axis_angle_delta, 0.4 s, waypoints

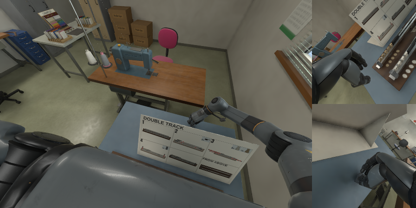R 516 -152 43, 0 0 -100, -49 87 0, 17, tips 17 30 124, 25 62 125, 6 64 124, -13 40 66. L 103 356 153, 0 0 -100, -94 35 0, 29, tips 17 -24 123, 26 -70 125, 6 -70 125, -13 -40 66. Base. Camera 120 21 745, 56 17 -81, 29 -96 0

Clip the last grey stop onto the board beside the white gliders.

right gripper: 0.4; thumb: 0.0 0.6 0.0; index: 0.0 -0.8 0.0; middle: 0.0 -0.6 0.0; ring: 0.0 0.0 -0.1
left position: 0.0 0.0 0.0; gripper: 2.9; thumb: 0.0 0.0 0.0; index: 0.0 0.0 0.0; middle: 0.0 0.0 0.0; ring: 0.0 0.0 0.0
base: 0.0 0.0 0.0
